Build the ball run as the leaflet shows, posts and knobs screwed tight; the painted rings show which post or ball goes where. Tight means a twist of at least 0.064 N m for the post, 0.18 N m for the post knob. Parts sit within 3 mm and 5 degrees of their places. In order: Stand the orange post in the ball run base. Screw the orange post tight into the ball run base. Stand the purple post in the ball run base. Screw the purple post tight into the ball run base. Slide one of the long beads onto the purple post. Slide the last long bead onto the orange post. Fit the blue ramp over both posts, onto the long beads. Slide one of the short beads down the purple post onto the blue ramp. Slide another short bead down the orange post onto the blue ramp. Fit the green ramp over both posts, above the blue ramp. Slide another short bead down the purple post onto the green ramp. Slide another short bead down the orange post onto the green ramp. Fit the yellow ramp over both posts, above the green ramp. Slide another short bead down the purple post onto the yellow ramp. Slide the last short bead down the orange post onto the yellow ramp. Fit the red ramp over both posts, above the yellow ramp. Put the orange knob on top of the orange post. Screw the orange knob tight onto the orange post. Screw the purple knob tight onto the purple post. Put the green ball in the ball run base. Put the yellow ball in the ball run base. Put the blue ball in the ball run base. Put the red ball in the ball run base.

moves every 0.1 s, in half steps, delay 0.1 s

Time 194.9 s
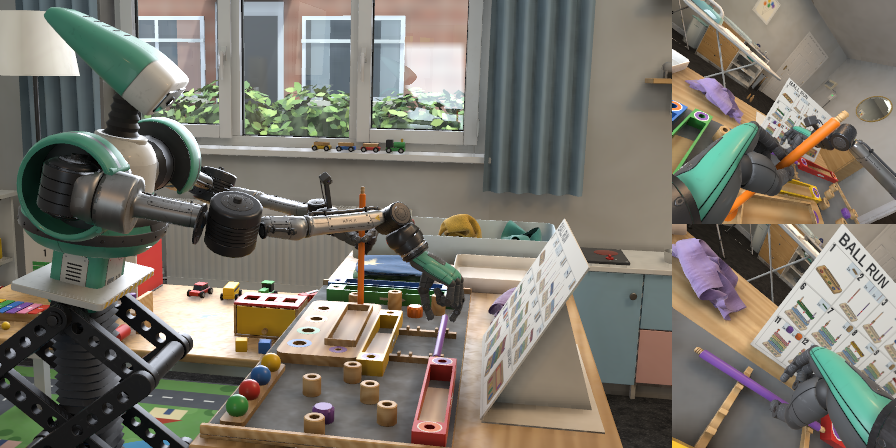C511 R556621637500600501598500481017t515524624i515569625m506543574r490540566l479539560e457569604 L517593682496518402400500504000t516461623i518448624m507455563r490457556l478458551e425580777

L506504512500510500500e502512494
L504504511500510500500t505482493i502517492e505510494
L506504509499508502500e505510494
L506504509500508500500
L506504509500510500500
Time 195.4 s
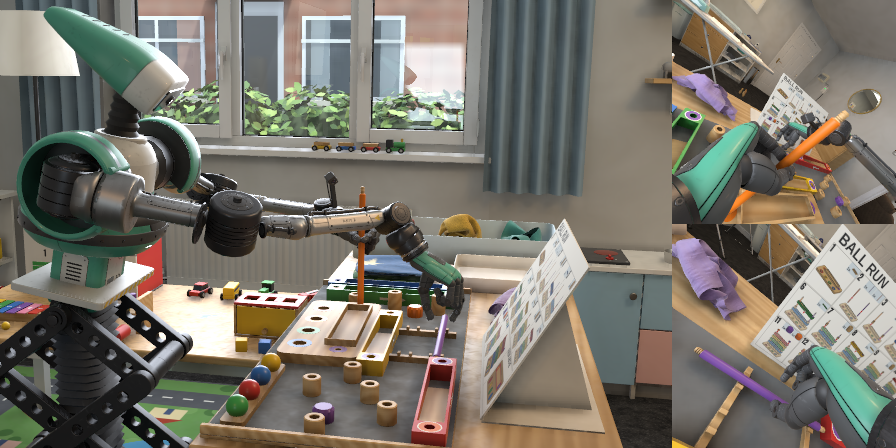C511 R556621637500600501598500481017t515524624i515569625m506543574r490540566l479539560e457569604 L516593682488517402401500512000t517461623i517448624m507455563r490457556l478458551e425584775

L506504509500510500500
L506504512499510502500
L507504510499508502500
L506504509500508500500
L506504509500510500500
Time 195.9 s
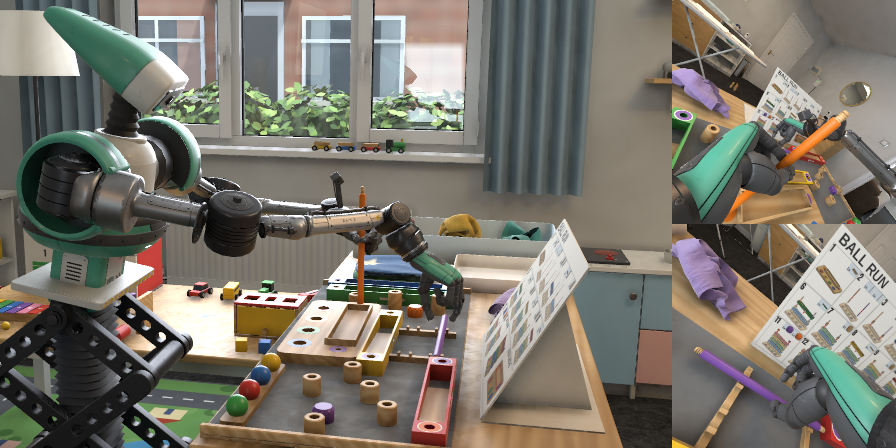C511 R556621637500600501598500481017t515524624i515569625m506543574r490540566l479539560e457569604 L516593682479518404402500521000t517461623i517448624m507455563r490457556l478458551e428586772

L506504509500510500500
L507504510500510500500
L507504510499508502500t502482492i503518492
L507504510499508502500
L508502509500510500500
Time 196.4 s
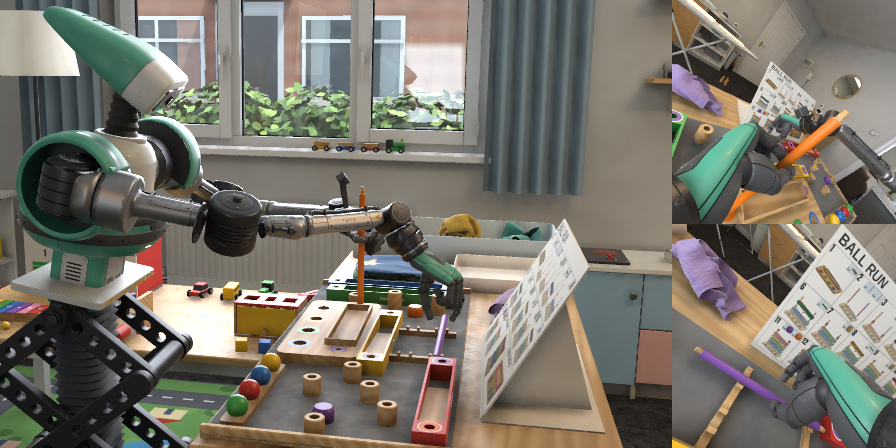C511 R556621637500600501598500481017t515524624i515569625m506543574r490540566l479539560e457569604 L516593682471517406404500529000t518460623i518448624m507455563r490457556l478458551e430588770

L508502509500510500500
L508502509500508500500
L507502508500508500500
L507502508500510500500
L508502509500510500500
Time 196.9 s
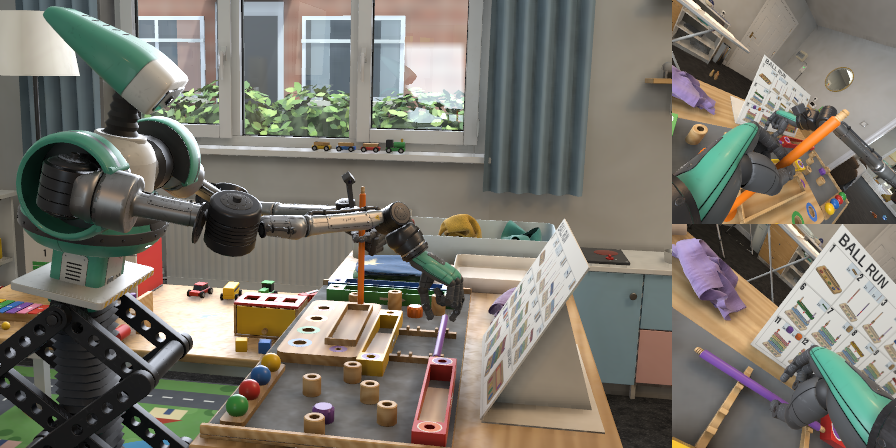C511 R556621637500600500598500481017t515524624i515569625m506543574r490540566l479539560e457569604 L516593682463518409407500537000t518460623i519449624m507455563r490457556l478458551e434589768

L508502509500510500500
L508502509500508500500
L508502509499508502500
L508502509499508502500
L508502509500510500500
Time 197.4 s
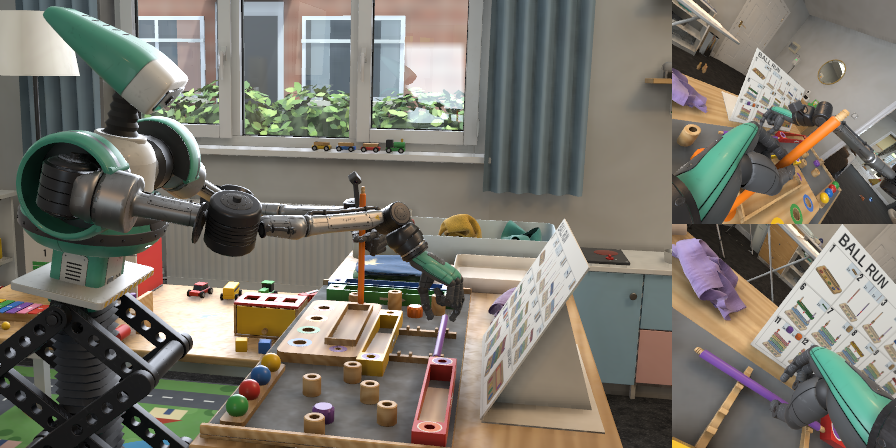C511 R556621637500600500598500481017t515524624i515569625m506543574r490540566l479539560e457569604 L516593682455517412411499545000t518460623i519449624m507455563r490457556l478458551e437590765

L508502509500510500500
L510502507500510500500
L510502507500508500500
L510502507500508500500
L507502508500508500500t502482493
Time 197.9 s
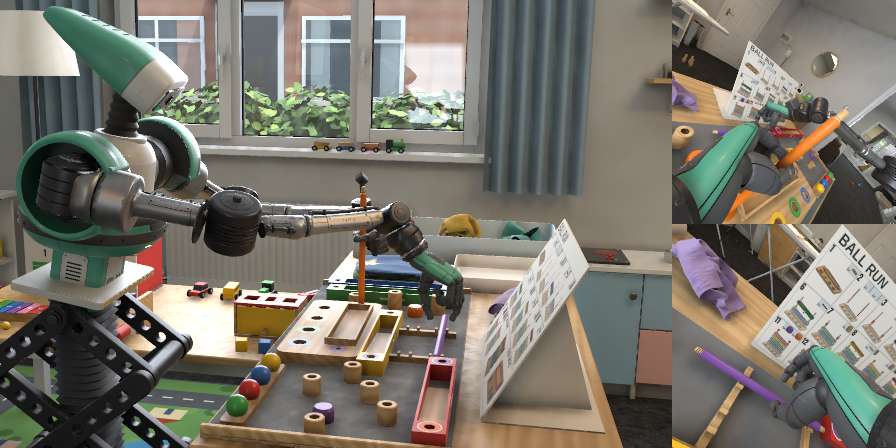C511 R556621637500600500598500481017t515524624i515569625m506543574r490540566l479539560e457569604 L516593683447518417415499553000t518460623i519450624m507455563r490457556l478458551e442591762

L507502508500506500500
L508502506497504500500i501517492
hold
L507502508500502500500
L507502508500504500500t503481492
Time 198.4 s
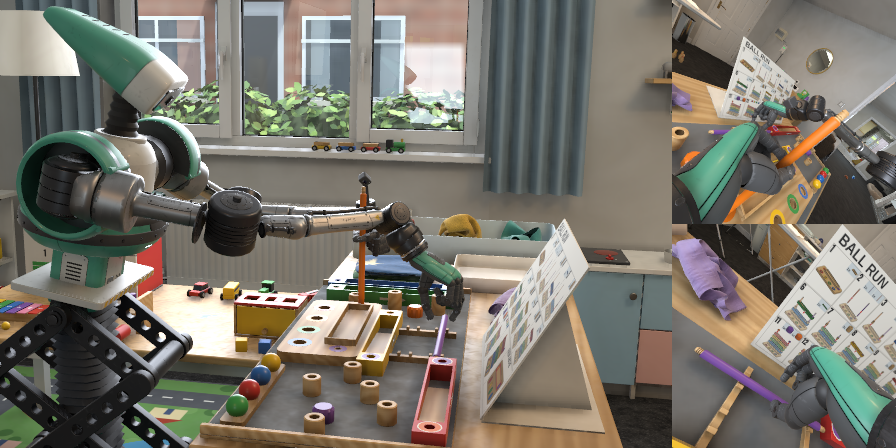C511 R556621637500600500598500481017t515524624i515569625m506543574r490540566l479539560e457569604 L516593683444518419418500557000t518460623i518450624m507455563r490457556l478458551e444591760

L508502506500506500500
L508504506500508500500
L508504506500506500500
L508502506500504500500
L508502506500504500500
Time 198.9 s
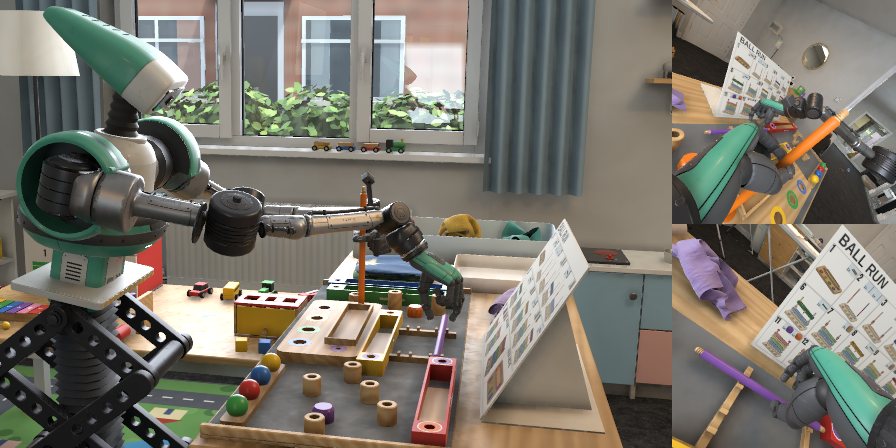C511 R556621637500600500598500481017t515524624i515569625m506543574r490540566l479539560e457569604 L516593683440518422421500561000t518460623i518450624m507455563r490457556l478458551e446591758

L508502506499504502500
hold
L507502508500504500500
hold
L510502507500504500500
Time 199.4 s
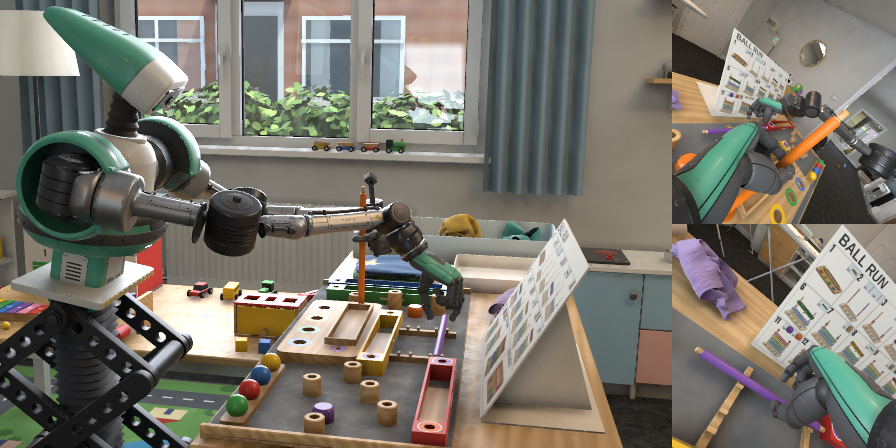C511 R556621637500600500598500481017t515524624i515569625m506543574r490540566l479539560e457569604 L516593683438518424423500563000t518460623i518450624m507455563r490457556l478458551e447591757

hold
L508504506500502500500
L508504506500502500500
L508502506499504502500
L508502506499506502500
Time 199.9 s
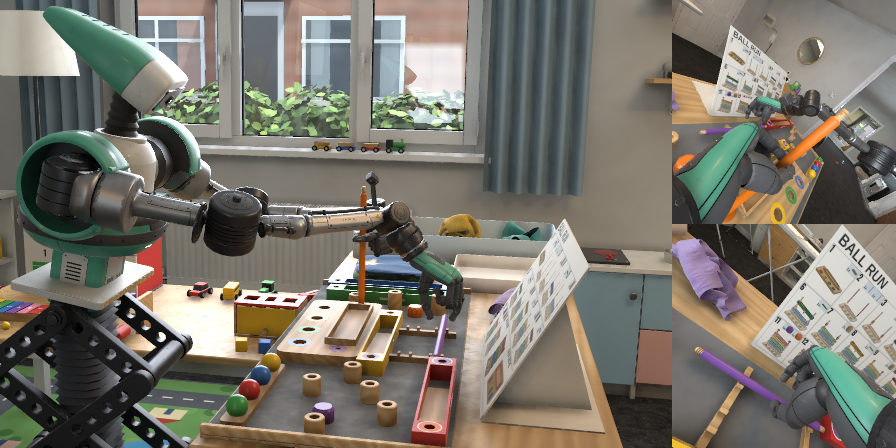C511 R555621637500600500598500481017t515524624i515569625m506543574r490540566l479539560e457569604 L516593683436518425424500565000t518460623i518450624m507455563r490457556l478458551e448590756

L508504506500506500500
L508504506500506500500t502481492
hold
hold
L505504504
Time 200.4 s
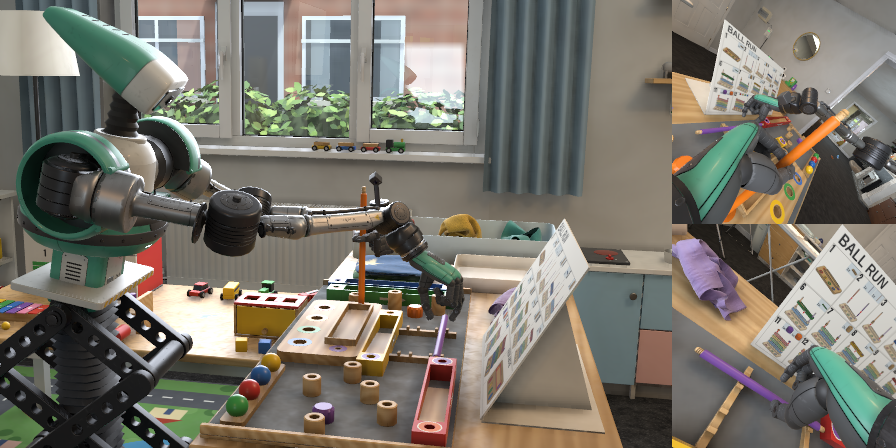C511 R556621637500600500598500481017t515524624i515569625m506543574r490540566l479539560e457569604 L516593683432518428427500569000t518460623i518450624m507455563r490457556l478458551e451590754

hold
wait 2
L503504502
hold
Lt500481492
hold
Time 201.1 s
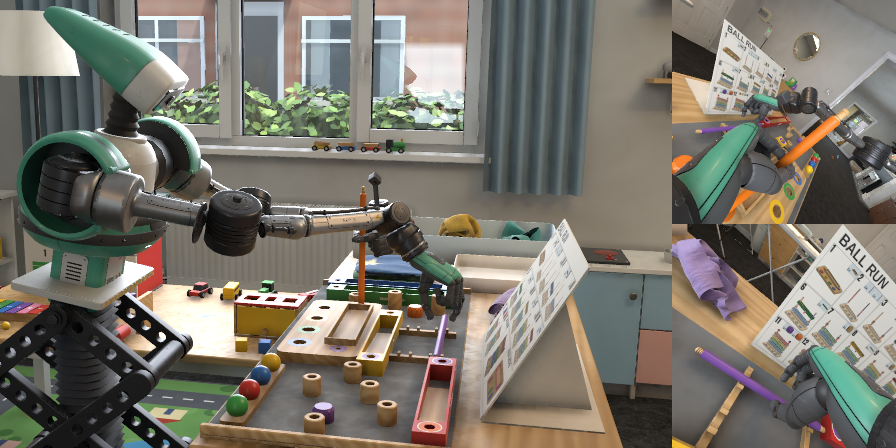C511 R556621637500600500598500481017t515524624i515569625m506543574r490540566l479539560e457569604 L515593682433518428427500569000t517459623i518450624m507455563r490457556l478458551e450590754

L503504502
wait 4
R506506502 Lt500490496i501510496
R506508502 Lt500499500i500501500
R508512503e501498478 Lt500501500i500499500
R508514503e500496480 Lt500501500i500499500
R506518502e499500482 Lt500502499i500499499
R506520502e498502483 L506502505t500502500i500498500
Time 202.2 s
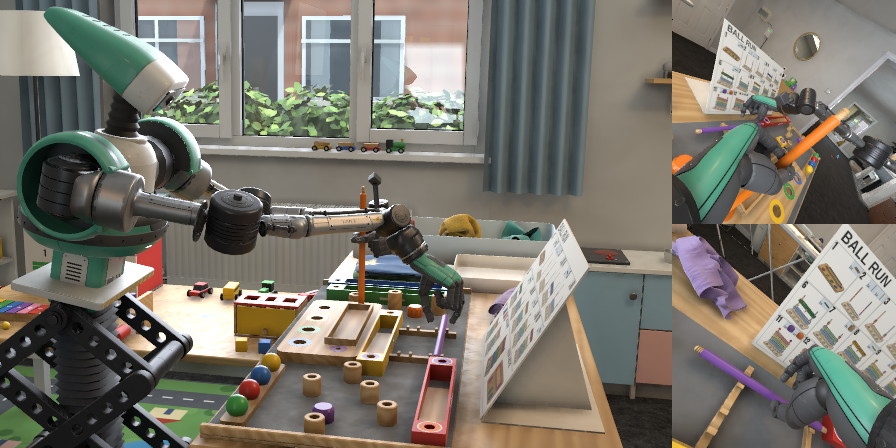C511 R556623637500600500598500481017t515524624i515569625m506543574r490540566l479539560e457569604 L515593683432518428427500569000t517461623i518448625m507455563r490457556l478458551e450590754

R506526502e501504486 L514504511t500509500i499490500m500501504r500501502l500501502
R508528503e500506487 L526502522t499515501i498484501m500501507r500500504l500501503
R509528504e498508489 L535502536t498519501i498480501m500501507r500501504
R509524504 L541498545501500498500i498485501m500500506r500503504l501501505
R508522503 L534486538506498495500m500500504r500503504
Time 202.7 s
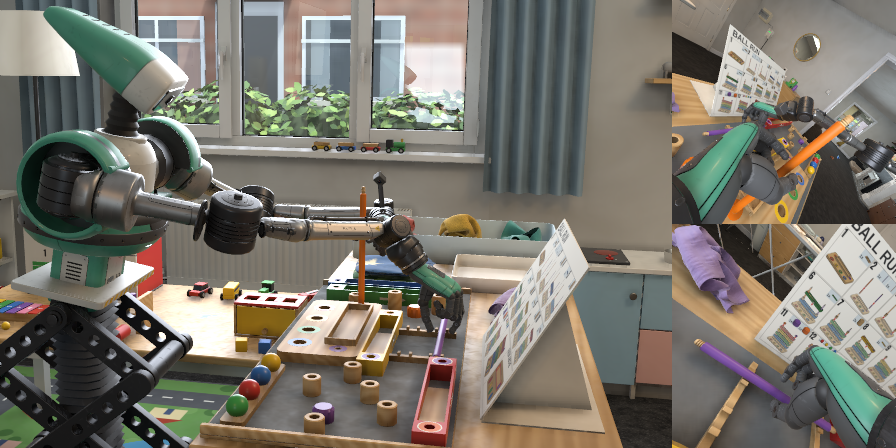C511 R556629638500600500598500481017t515524624i515569625m506543574r490540566l479539560e457570607 L520593688433517428427500568021t516479624i516428626m507457570r490458560l478459554e455587751

R508516503 L524468525513494490500r500502504l501501504
R506512502 L510452513519492484500i500499500m500500502r500500502l500500502
L502444507523490482500t500501500r500500502l500500501
R509506502 L498440506524488481500
L500442507523488482500r500499502
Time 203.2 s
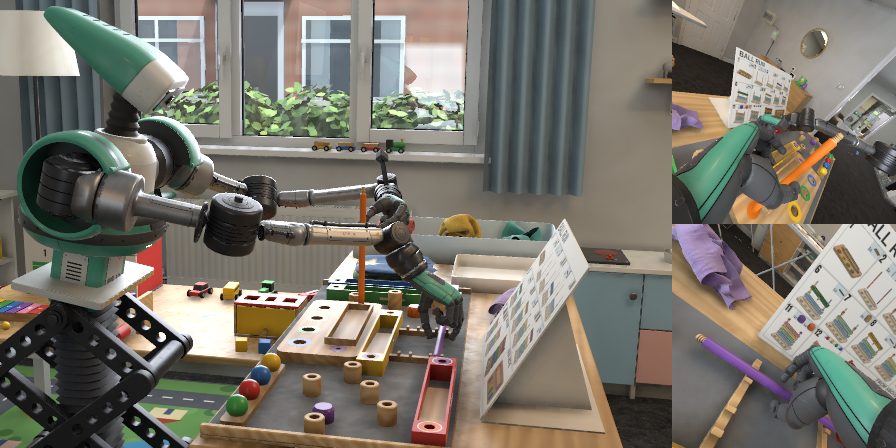C511 R556631638500600500598500481017t515524624i515569625m506543574r490540566l479539560e457570608 L524582692440536428423499564029t515483624i515423626m507457574r490460565l479460559e453580758

R508504503 L500444507522490481500
L499450504520490483500
L499464502514492488500
L502478501510496493500e495478514
L503490502
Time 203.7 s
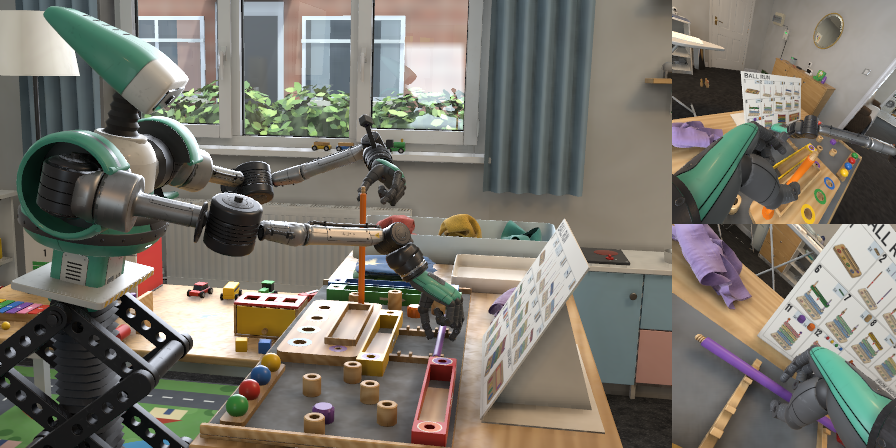C511 R556631637500600500598500481017t515524624i515569625m506543574r490540566l479539560e457570608 L523570693453555431418500557029t515484624i515423626m507457574r490460566l479460559e451574763

hold
hold
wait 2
L504504501
L506504502
L506502502
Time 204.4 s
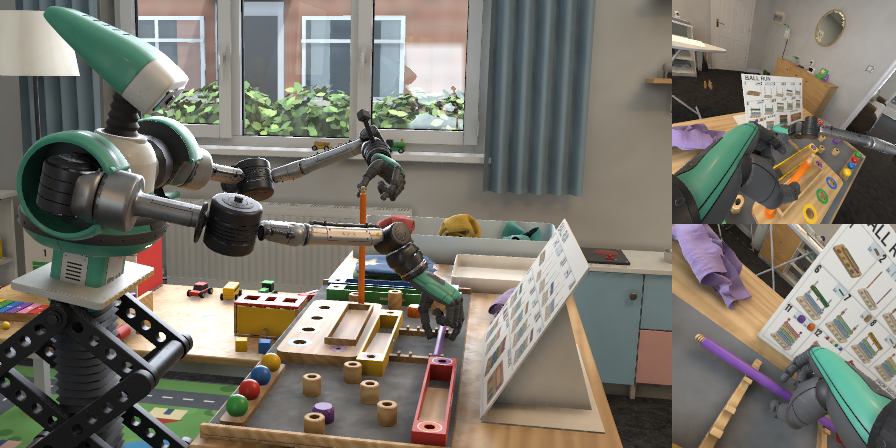C511 R556631637500600500598500481017t515524624i515569625m506543574r490540566l479539560e457570608 L523569693454557433417500556029t515484624i515423626m507457574r490460566l479460559e451572763

hold
hold
hold
Rt500505500i500496500 L502500501501498498500
L502494501505496496500
Ri500496500 L499484502512494494500
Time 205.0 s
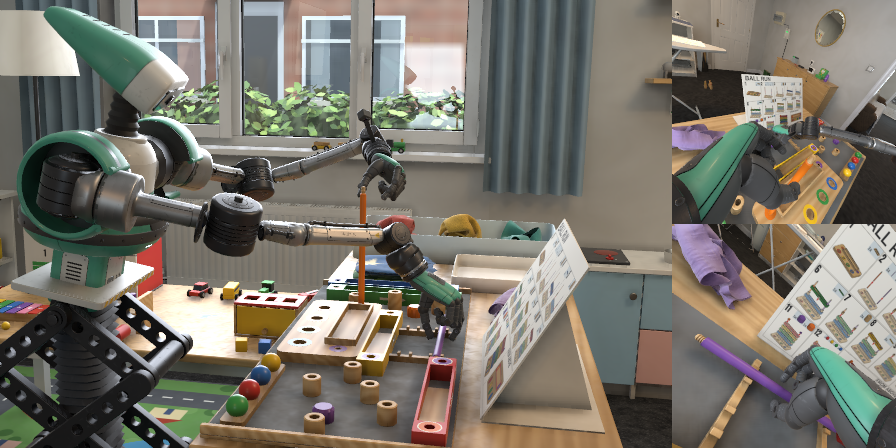C511 R556631637500600500598500481013t515527624i515567625m506543574r490540566l479539560e457570608 L523568693455558433417500556029t515484624i515423626m507457574r490460566l479460559e451572764

Rt500504500i500496500 L494476501516492492500
Ri500496500 L493472500517490490500
Rt500503500i500496500 L493472500519488492500
Rt500503500i500496500 L494470501520488490500
Rt500503500i500496500 L492470501520490490500
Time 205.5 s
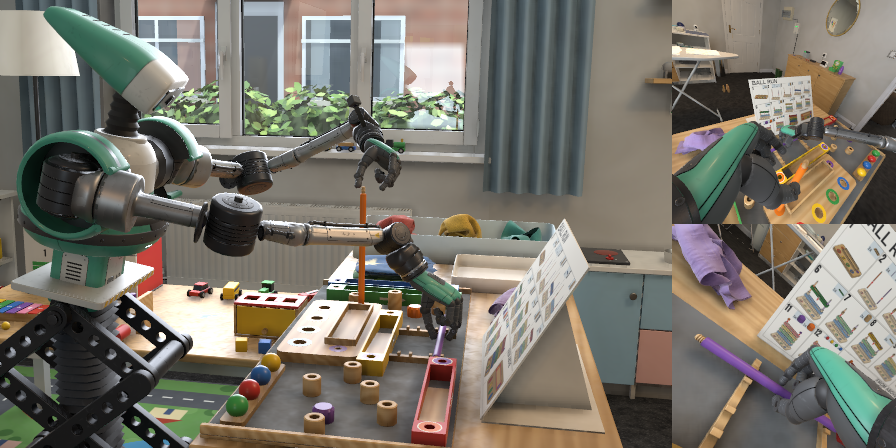C511 R556631637500600500598500481006t515532624i516562625m506543574r490540566l479539560e457570608 L522562693464570438413499549029t515484624i515423626m507457574r490460566l479460559e450567767

Rt499501500i500495500 L492470501520490490500
Rt500499500i501495500 L491470498520488490500
Rt500503499i500497499r500500499 L492470497520488490500
Rt501510497i501493497m500500498r500500498l500500498 L494472495519490492500
Rt502516495i502489495m501500497r500500497 L494474495519490492500
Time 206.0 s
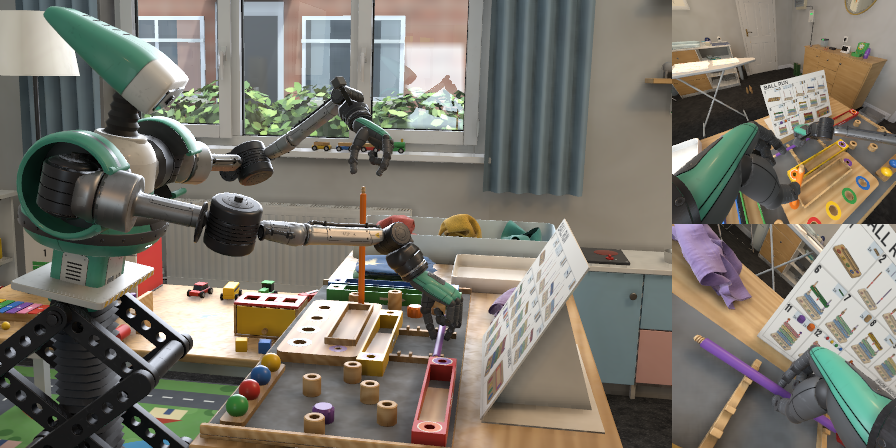C511 R556631637500600500598500481003t515532624i516558626m506543574r490540566l479539559e457570608 L519553692478584451408499539029t515484624i515423626m507457574r490460566l479460559e450560768

Ri502488495r500500497l501500497 L494474498517492490500
Rt501514496i502487495m500500497r500500497 L497480500513494492500
Rm500500497r500500497l501501497 L499490502508496496500
Rm500500497r500500497
Rm500500497r500500497l500500498 L503502502
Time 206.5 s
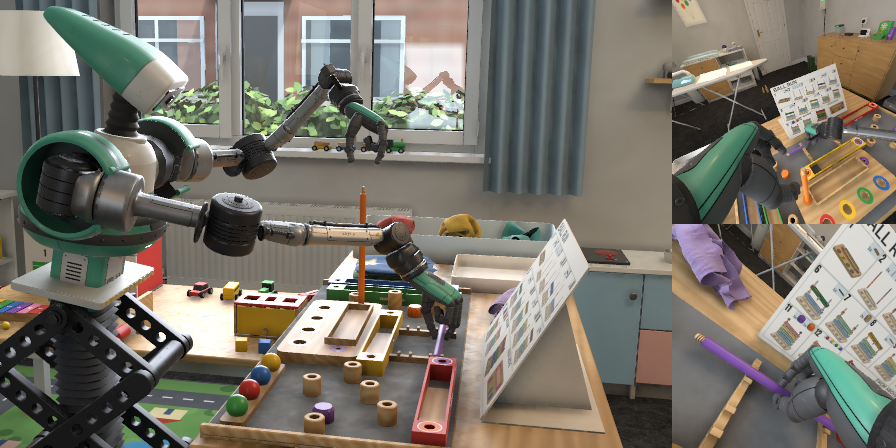C511 R556631637500600500598500481001t515534624i516558625m506543570r490540562l479539556e457570608 L518548692486590460406501533029t515484624i515423626m507457574r490460566l479460559e452557767

Rm500500497r500501497l500500498
hold
Rm500500497r500501498l500501498
hold
R508502503
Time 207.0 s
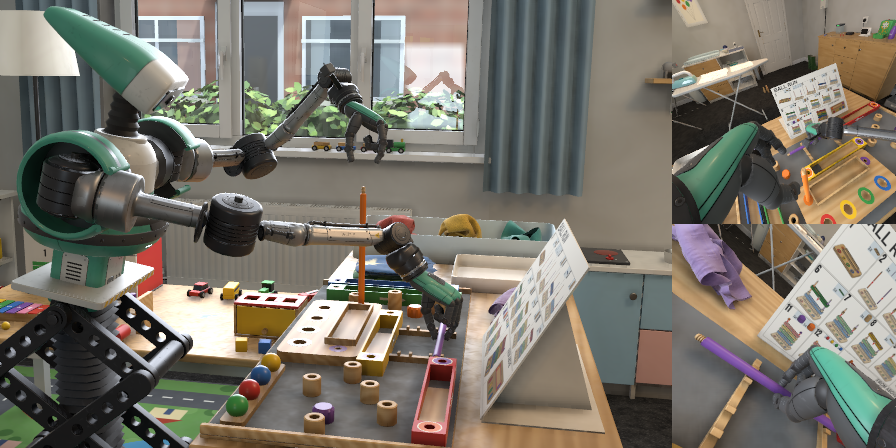C511 R556631637500600500598500481001t515534624i516558625m507544565r490541558l479540552e457570608 L518548692487591460406501533029t515484624i515423626m507457574r490460566l479460559e452557767

R508494503m500501498r499501499l500501499
R505482504
R505464504
R503450502r500501499
R496444502494496498500
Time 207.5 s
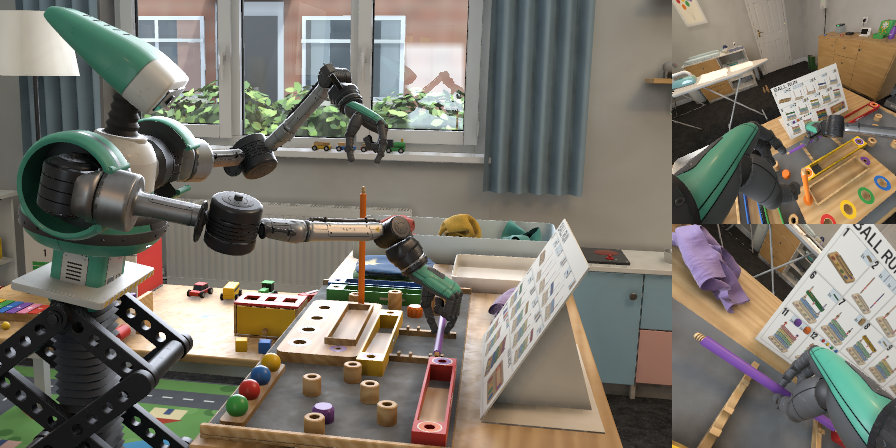C511 R556627638500600500598500481002t515534624i516558625m507545563r490542557l478542551e457569605 L518548692486591460406501533029t515484624i515423626m507457574r490460566l479460559e452557767

R488448499489492494500
R478456496484488491500e497484420
R472462494481484488500e494482418
R469466494480482487500
R469466492480482487500
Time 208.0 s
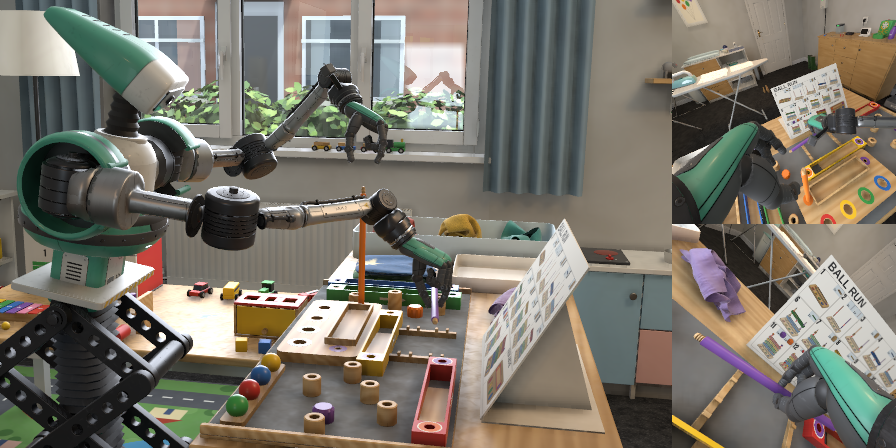C511 R551613636508599490599491489002t515534624i516558625m507545563r490543556l478542551e457564592 L518548692486591460406501533029t515484624i515423626m507457574r490460566l479460559e452557767

R468466493480482487500
R468464493478482486500
R468462493477482488500 L503502500
R468464493478480489500 L501502496503498500500
R470472493480482487500 L499500492504496501500
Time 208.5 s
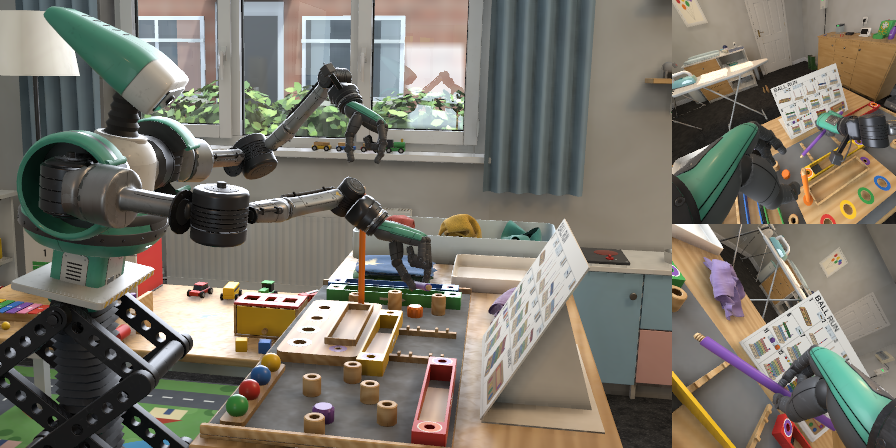C511 R542602633524593474597477509002t515534624i516558625m507545563r490543556l478542551e454560579 L518548692486591460406501533029t515484624i515423626m507457574r490460566l479460559e452557766

R476480492480482487500 L498500486506496499500
R479486492478482486500e481482456 L499500482507496498500
R480492493478482486500e479484457 L498500476508494499500
R479496494480482487500e478488459 L496498469511492498500
R479496494480482487500 L493496462512490497500
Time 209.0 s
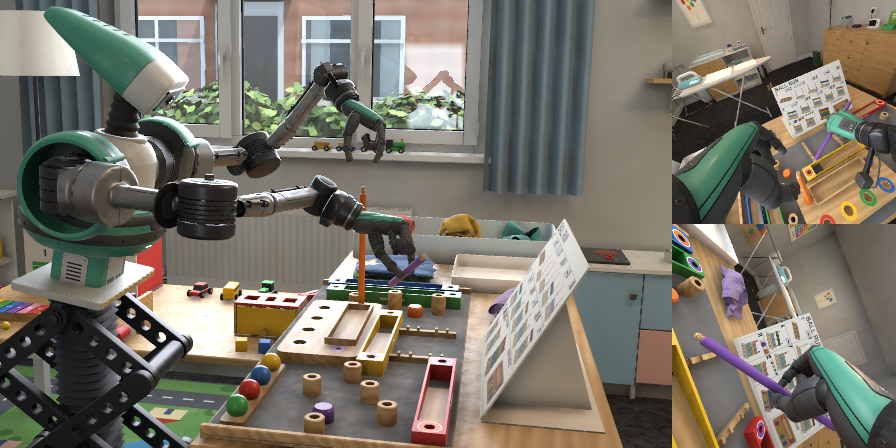C511 R535596630541583462590469530002t515534624i516558625m507545563r490543556l478542551e451556570 L517547688489593464404499529029t515484624i515423626m507457574r490460566l479460559e455556764

R479496492478482486500 L489496457514488498500
R479498492478482486500 L489494452517488498500
R479498492480482487500 L489494447518488496500e539464447
R479498492480482487500 L490494443520486497500e541458438
R480496490478482486500 L488492439522482497500
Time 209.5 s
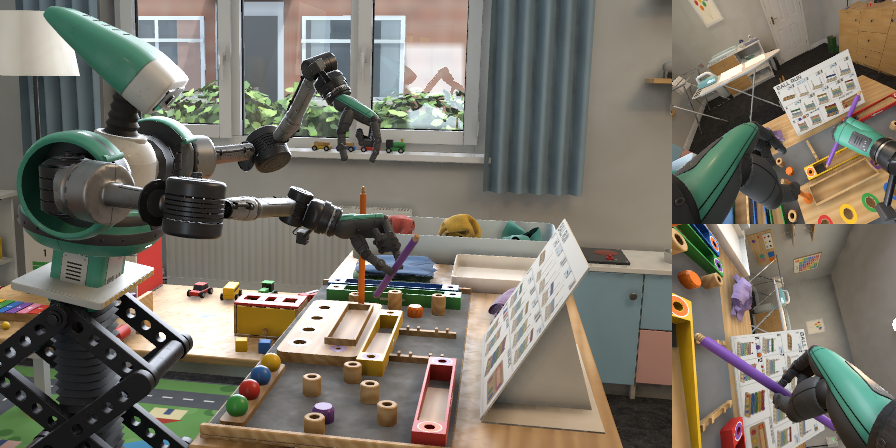C511 R529594628558568456579466551002t515534624i516558625m507545563r490543556l478542551e447555562 L514545676495597477402499519029t515484624i515423626m507457574r490459566l479460559e462551755

R480494490479482484500 L486490432522482497500e538442416
R480496490481482486500 L487494423517484498500e526432422
R479496492480482487500 L490500420510486497500e517430423
R480500493478482486500 L491508418506486499500e514440421
R483494492478482486500 L491504418504488501500
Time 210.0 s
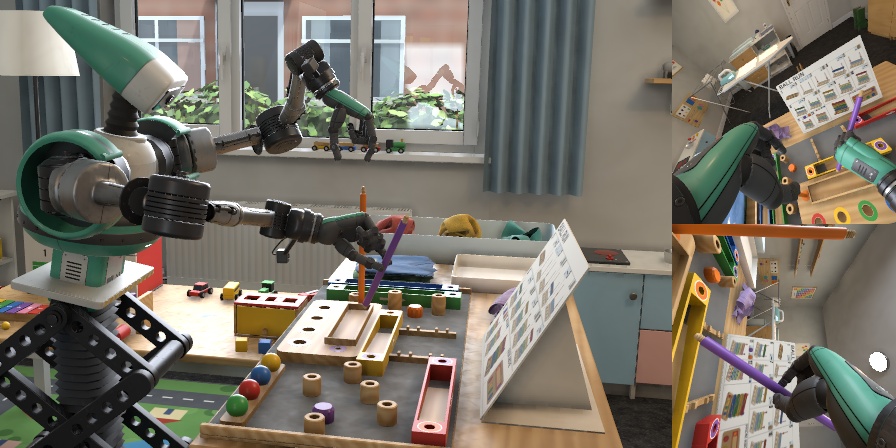C511 R524592625573551455565468569002t515534624i516558625m507545563r490543556l478542551e441553555 L510544657499600492400499504029t515484624i515423626m507457574r490459566l479460559e470537738

R482498491480482487500 L490506420504488501500e504448411
R481498488480482487500 L489502422503488500500e493440415
R478498489478482486500e456494462 L490500430503488500500e492452417
R478496489479480484500e453492463 L491500436503490500500e493468415
R479498492479480484500 L493502442503492500500e487468420
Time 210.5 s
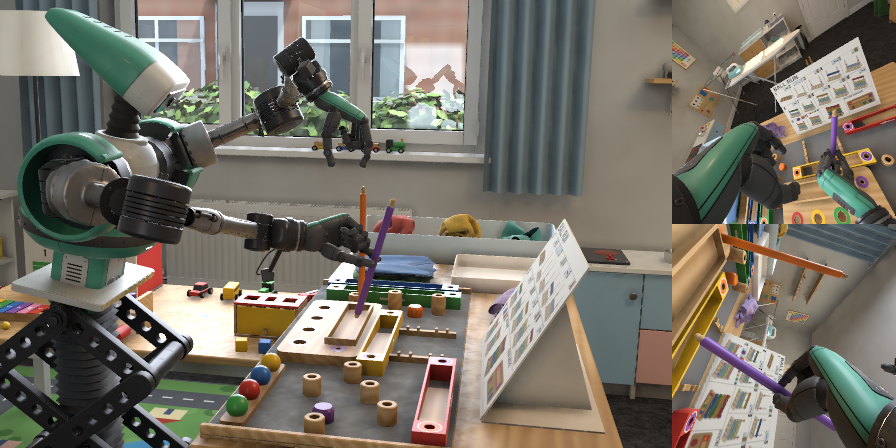C511 R518588622587530461546476586002t515534624i516558625m507545563r490543556l478542551e432552546 L507543634500600497400499491029t515484624i515423626m507457574r490459566l479460559e470523714

R480504490480482487500 L494508448503492500500e483470430
R484494491480482487500 L496502455500492500500e478464436
R481494488478482486500 L497502460500494500500e475468439
R470506487478482486500 L498504466500494500500e480480443
R462514484481482486500t502514496i502488496r500501500 L499502472503494500500
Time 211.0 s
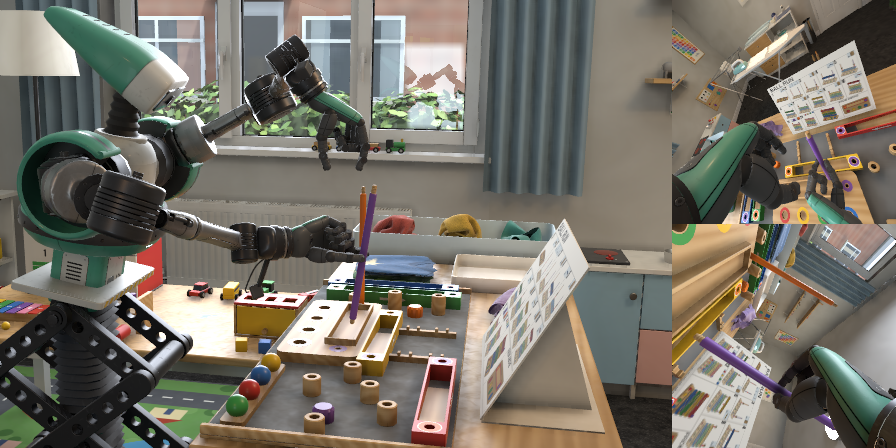C511 R513587619595513472530488595002t515534624i516558625m507545563r490543556l478542551e425552541 L505544622500600499401499485029t515484624i515423626m507457574r490459566l479460559e466517703

R458516486482484487500 L500500477
R460526490483486490500 L500504483500498500500
R476524495 L503502490
R493524500497496498500 L504504495500498500500
R502516501 L503504500
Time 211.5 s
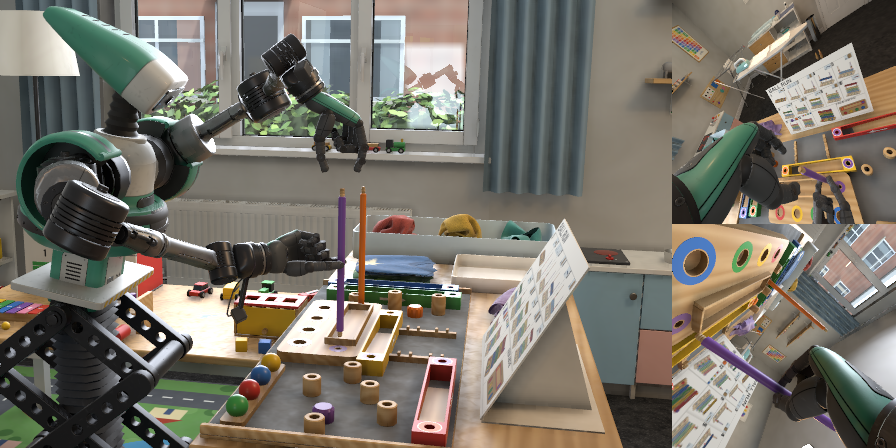C511 R502591616599500483517500599001t515535624i516558625m507545563r490543556l478542551e413555535 L504544616500600500402500482029t515484624i515423626m507457574r490459566l479460559e464516696

hold
hold
hold
hold
hold
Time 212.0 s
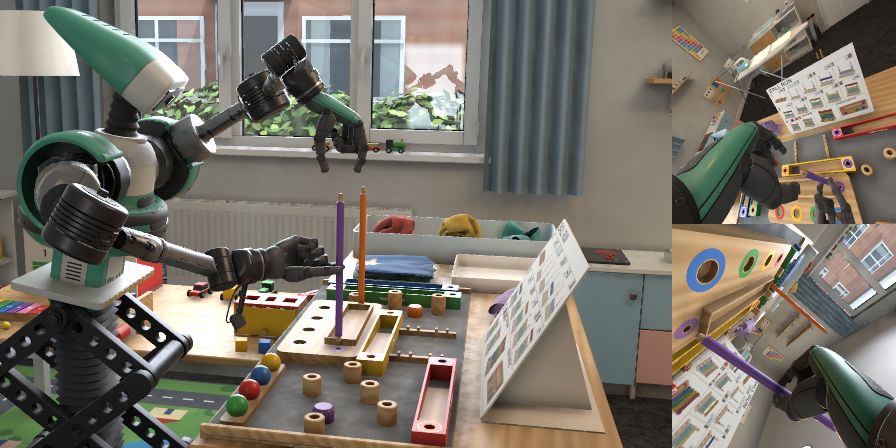C511 R502593616599499484516500599001t515535624i516558625m507545563r490543556l478542551e413556535 L504544616500600500402500481029t515484624i515423626m507457574r490459566l479460559e464516695

hold
hold
R502500504
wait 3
R502502501
R502504501
R502506501
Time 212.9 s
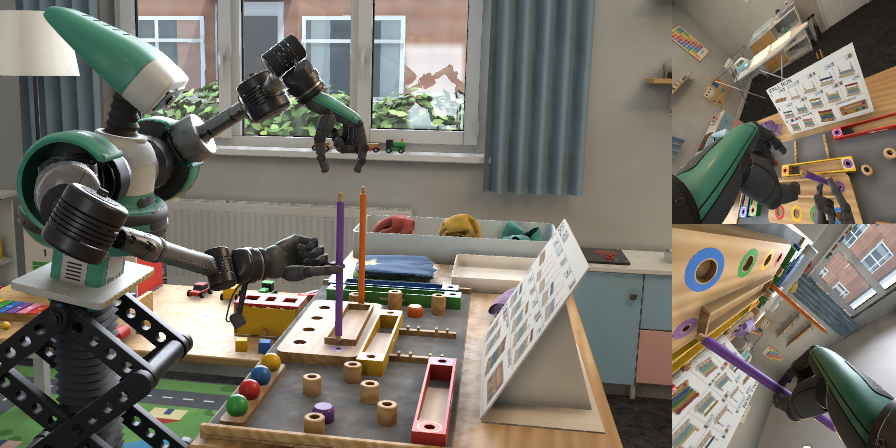C511 R502592616599499484516500599001t515535624i516558625m507545563r490543556l478542551e413556535 L504544616500600500402500481029t515484624i515423626m507457574r490459566l479460559e464516695

R503508502
R503510502
R500510503
R500510503
R502508501
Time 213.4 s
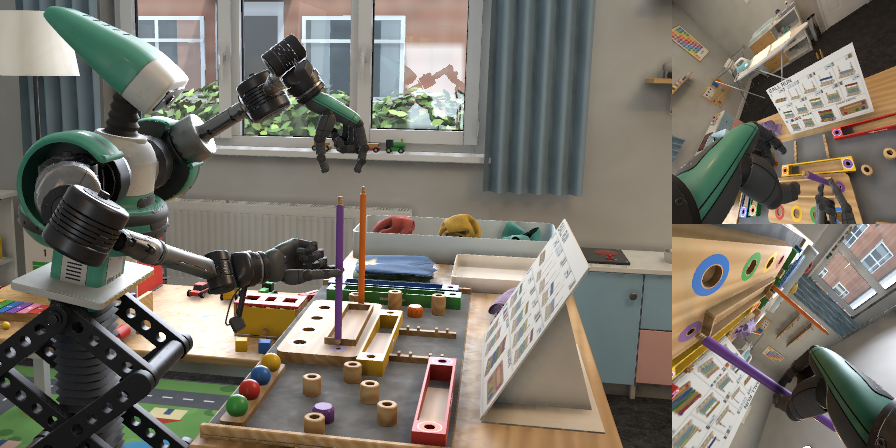C511 R502594616599500484516500599001t515535624i516558625m507545563r490543556l478542551e413557535 L504544616500600500402500481029t515484624i515423626m507457574r490459566l479460559e464516695

R503508502
R503508502
R503508502
R502508501
R503508502
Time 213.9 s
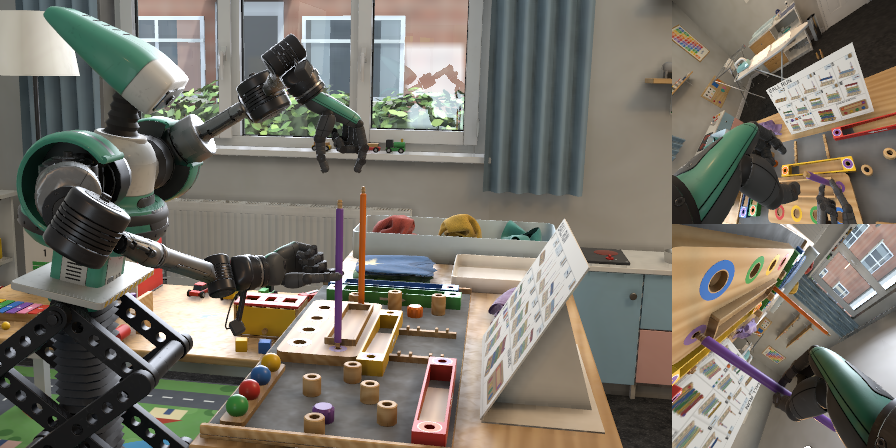C511 R502596616599499484516500599001t515535624i516558625m507545563r490543556l478542551e413557535 L504544616500600500402500481029t515484624i515423626m507457574r490459566l479460559e464516695

R503510502
R504508505
R503502502
hold
hold
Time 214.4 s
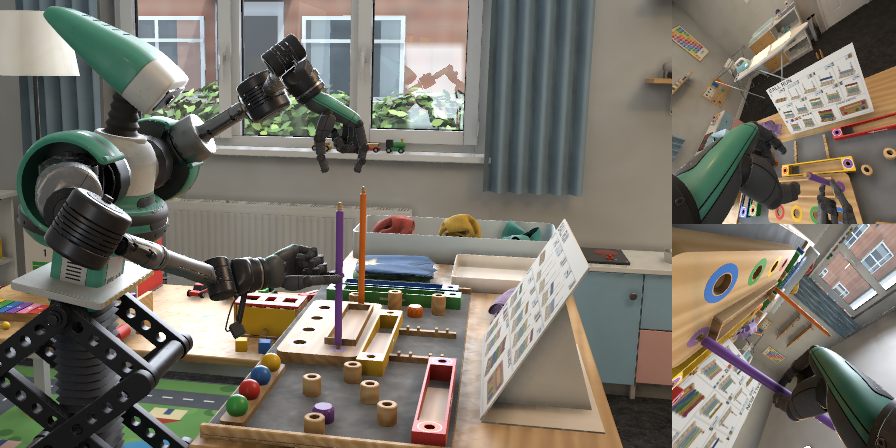C511 R502597616599500484516500599001t515536624i516559625m507545563r490543556l478542551e414558535 L504544616500600500402500481029t515484624i515423626m507457574r490459566l479460559e464516695

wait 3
Lt500499500i500502500
L502508504t500495500i500506500
L502518504500498500500
L502530504500494500500t500495500i500506500
R503502502 L502538504500492500500t500496500
L502546504500492500500t500496500
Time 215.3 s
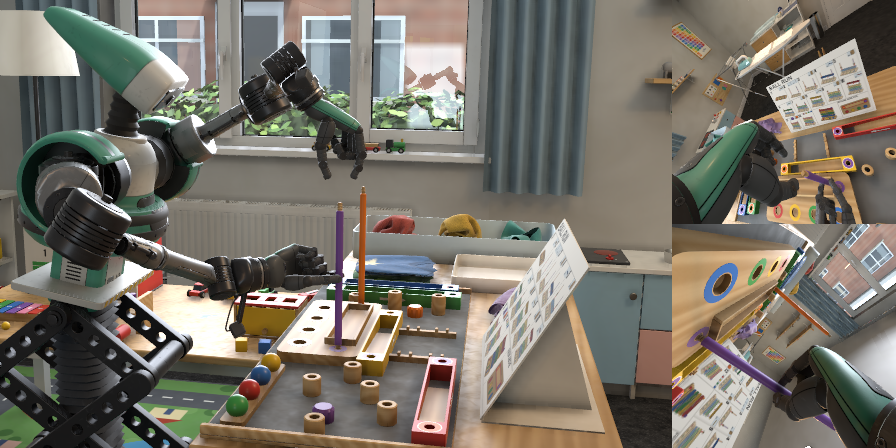C511 R502597616599500484516500599001t515536624i516559625m507545563r490543556l478542551e414558535 L504548616500600500402500478020t515478624i515430626m507457574r490459566l479460559e465518695

L504550505500492500500t500499500i500503499
Rt502512496i503486495 L504552505499494502500t500495499i500507498m500500498r500500498l500500499
L502550504499496502500t500499500i499500500m499500500r500500499l500501501
L500548503e501508488
L503542502500498500500i500497501r500500501e500506487
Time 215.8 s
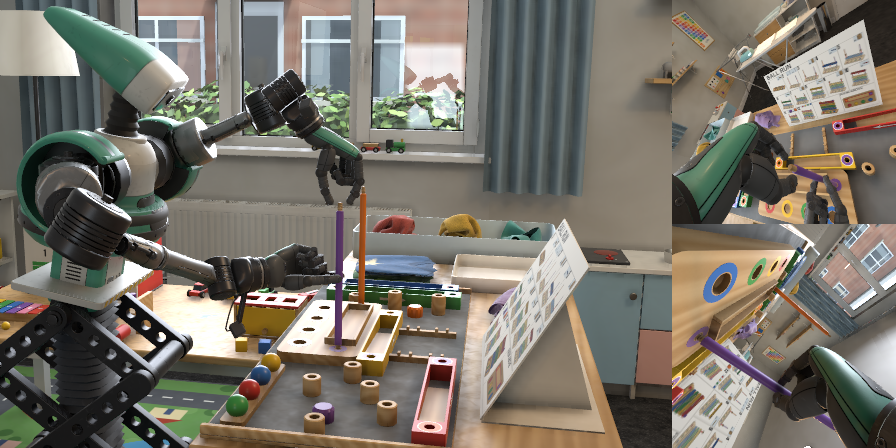C511 R502597616599499484516500599001t516535624i517559626m507545563r490543556l478542551e414558535 L504560617500600500404500473014t515474624i515434625m506457574r490460565l478461559e468523696

L503532502i500499500
L502522501
L502512501
hold
hold
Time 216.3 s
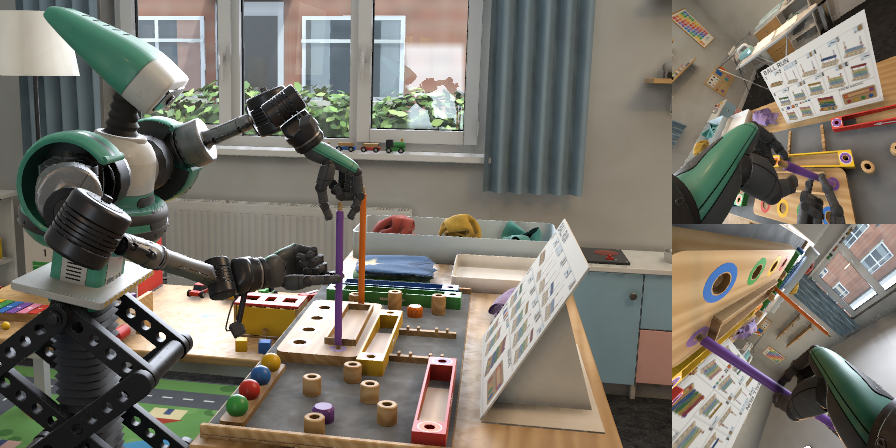C511 R502597616599499484516500599001t516535624i517559626m507545563r490543556l478542551e414558535 L504566616500600500404500472016t515475624i515432625m506457574r490460566l478461560e469525697

Lt500497500i500503500
Lt500495500i500505500
Lt500495500i500505500
Lt500496500i500505500
Lt500496500i501505500
Lt500496500i501505500
Lt499496500i500505500
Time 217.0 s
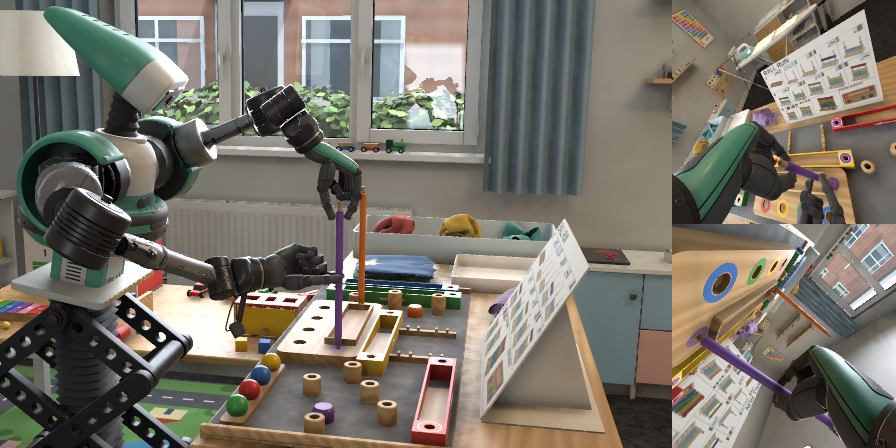C511 R502597616599499484516500599001t516535624i517559626m507545563r490543556l478542551e414558535 L504566616500600500404500472005t515468624i516440626m506457574r490460566l478461560e469525697

Lt500501500i500505500
Lt500496498i500505498l500499499
Lt501489497i502510496m501500497r500500497l501499498
Lt502482494i503515493l501500497
Li503516493m500500497r500500497l501500497
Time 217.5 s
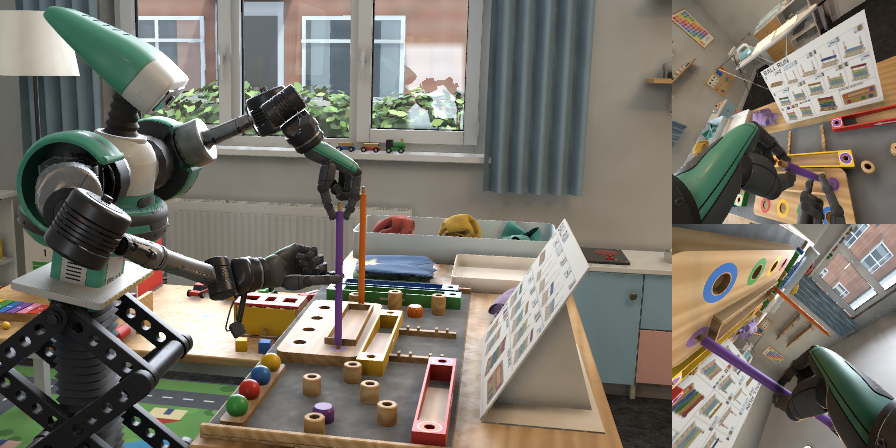C511 R502597616599499484516500599001t516535624i517559626m507545563r490543556l478542551e414558535 L504566616500600500404500472002t515467624i516443625m506457573r490459565l479461559e469525697

Lt502483494m500500497r500500497
Lm500500497r500500497l501500498
Lm500500497r500500497l500500498
Lm500500497r500500497l500500498
hold
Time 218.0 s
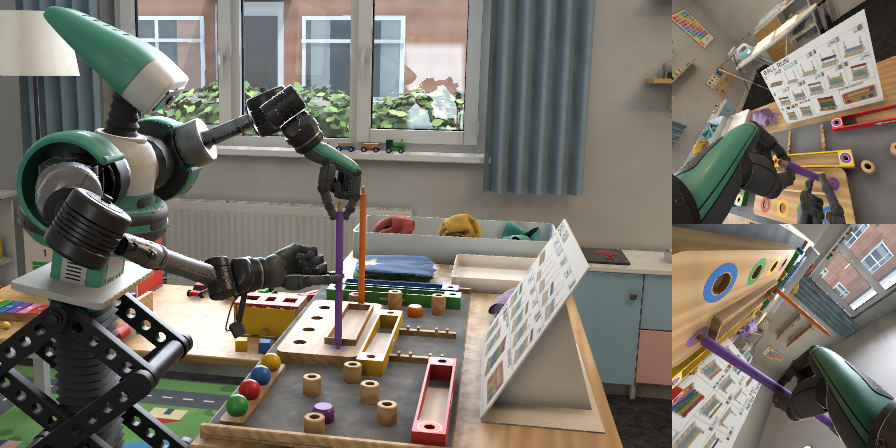C511 R502597616599499484516500599001t516535624i517559626m507545563r490543556l478542551e414558535 L504566616500600500404500472001t515466624i516443625m506456567r490460559l479461554e469525697

Lm500500497r500499497l500499498
hold
Lm500500497l500499498
L503500502
Lm500499498r499499499l500499499
Rt503512496i501486495
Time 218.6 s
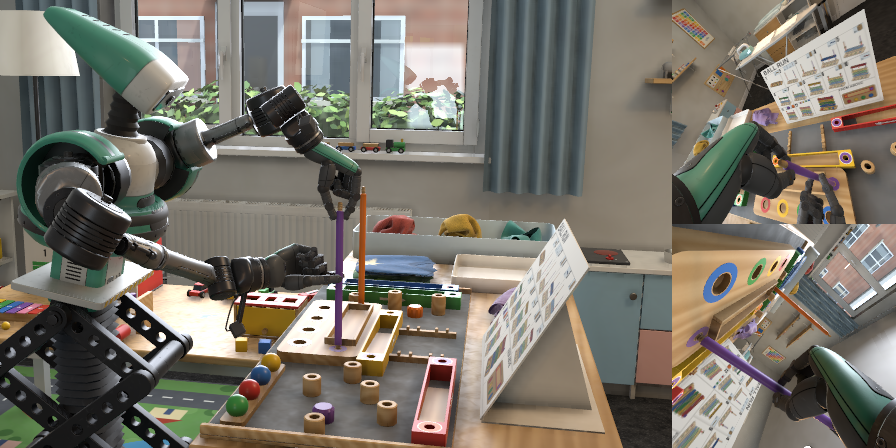C511 R502597616599499484516500599001t516535624i517559626m507545563r490543556l478542551e414558535 L504566616500600500404500472002t515466624i516443625m507455563r490458556l478459551e469525697

hold
Lr500498499
Rt501506498i501493498
Rt500501500i501500500
Rt500499500i500501500
Rt500498500i500501500
Rt500498500i500502500
Rt500497500i500502500
Rt500492500i499508500m500500503r500498503l500500502
Rt500488500i499511500m500499504r500499503l500499503
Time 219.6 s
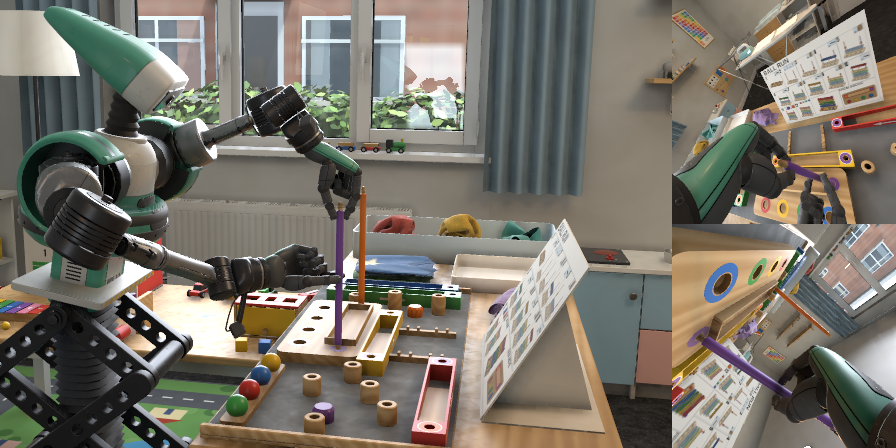C511 R502597616599500484516500599007t516531624i516563626m507545563r490543556l478542551e414558535 L504566616500600500404500472002t515466624i516443625m507455563r490457556l478459551e469525697

Rm500499508r500498507l501498506
Rm500499507
Rm500500506r500500504l500500503
Rr500500502l500500502
Rr500500502l500500502
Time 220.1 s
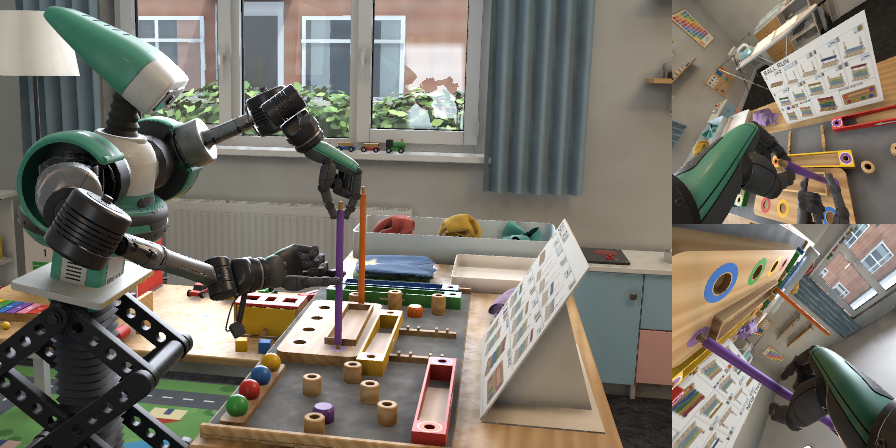C511 R502597616599500484516500599023t515521624i515573626m507543573r490541564l479540557e414558535 L504566616500600500404500472002t515466624i516443625m507455563r490457556l478459551e469525697

hold
Rm499500501r500499501
Rl500499501
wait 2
R498502503
R488504506500502503500
R474506508504504505500
R457508511506504509500
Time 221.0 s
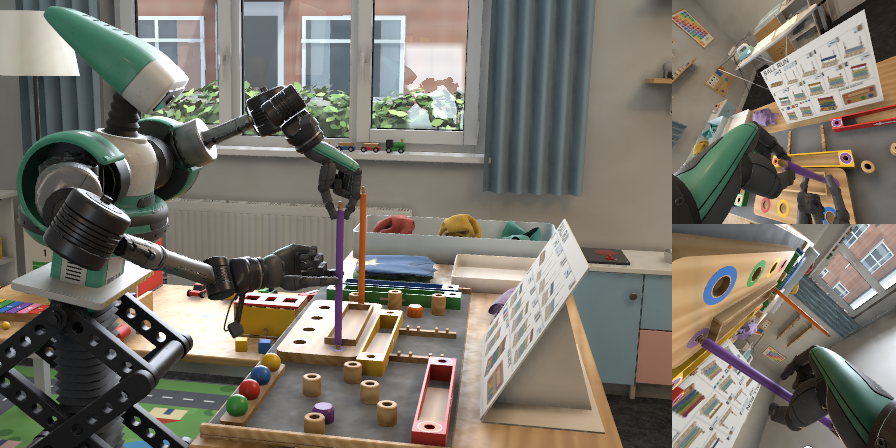C511 R501597616599500484516499599023t515520624i516573626m506543574r490540566l479539560e413558535 L504566616500600500404500472002t515466624i516443625m507455563r490457556l478459551e469525697

R455508517509504514500
R468510523513506520500 L502502501
R484512528518510523500
R495512534518512526500
R498512533518510526500e524492511
